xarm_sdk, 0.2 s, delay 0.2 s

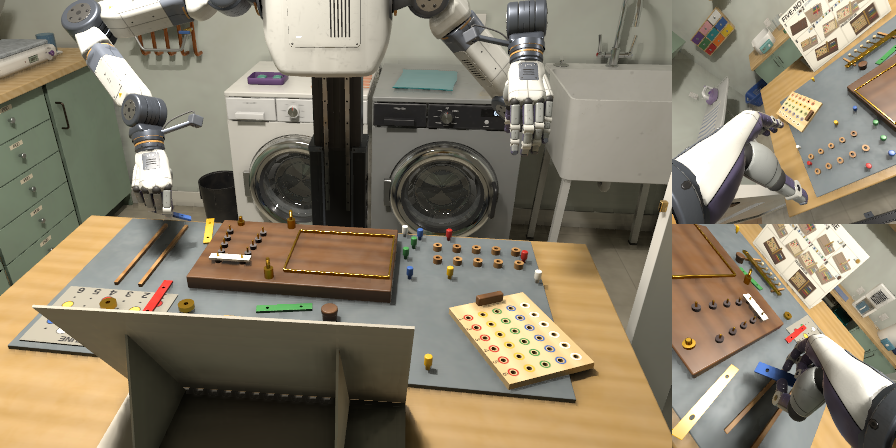R 410 -300 938, -1 3 -100, 94 35 0, 5, tips 18 32 107, 18 60 108, 6 45 64, -10 43 57, -22 41 52. L 368 388 1112, 0 0 -100, -100 0 0, 96, tips 15 12 123, 21 -106 124, 4 -106 125, -13 -107 122, -28 -104 102. Base. Camera 1418 181 1490, -87 -11 -48, -12 99 -2
right.set_servo_cartesian([409.6, -300.0, 938.4, -179.9, -2.0, 110.5])
right.set_gripper_position(45)
right.move_thumb(17.7, 32.1, 106.7)
right.move_index(18.3, 59.8, 107.6)
right.move_middle(6.5, 44.6, 64.1)
right.move_ring(-9.8, 42.5, 57.4)
right.move_little(-21.8, 41.4, 51.9)
left.set_servo_cartesian([367.7, 387.9, 1112.0, 180.0, 0.0, -90.0])
left.set_gripper_position(850)
left.move_thumb(15.0, 12.0, 123.1)
left.move_index(21.1, -105.7, 124.2)
left.move_middle(4.0, -106.2, 125.3)
left.move_ring(-12.6, -106.9, 121.5)
left.move_little(-28.2, -104.4, 102.2)
base.move(0.0, 0.0, 0.0)

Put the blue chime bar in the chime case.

right.set_servo_cartesian([438.8, -229.0, 937.1, -179.9, -3.2, 100.4])
right.set_gripper_position(0)
right.move_thumb(17.6, 34.6, 104.8)
right.move_index(18.8, 56.0, 105.7)
right.move_middle(6.5, 44.7, 64.0)
right.move_ring(-9.9, 42.3, 57.3)
right.move_little(-21.5, 41.4, 51.8)
left.set_servo_cartesian([367.8, 387.8, 1112.0, 180.0, 0.0, -90.0])
